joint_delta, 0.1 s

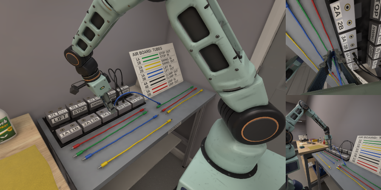R joints -36 35 -26 100 -5 56 116, 494 48 103, -6 -34 -94, 99 -17 0, 11. Torso joints 369. Base. Camera 42 395 518, 53 -67 -52, -77 -64 4

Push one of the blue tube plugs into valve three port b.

R504552496430453514458489 B500500500
